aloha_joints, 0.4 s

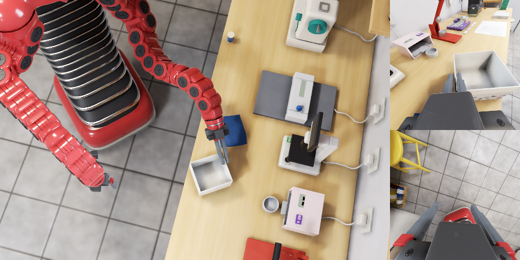R joints 59 32 -37 1 6 -32 47, 648 -203 42, 0 0 -100, -52 -85 0, 80. L joints 54 12 -34 16 -19 -22 -40, 809 238 83, 82 -18 -54, -21 -98 0, 8. Torso joints 567. Camera 1081 -95 1657, -26 18 -95, 52 86 2
[0.948, 0.206, -0.594, 0.278, -0.328, -0.389, -0.697, 0.10, 1.029, 0.563, -0.640, 0.022, 0.109, -0.564, 0.814, 1.00, 0.567]

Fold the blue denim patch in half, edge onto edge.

[0.935, 0.207, -0.587, 0.282, -0.326, -0.391, -0.695, 0.33, 1.030, 0.563, -0.640, 0.022, 0.109, -0.563, 0.814, 1.00, 0.567]
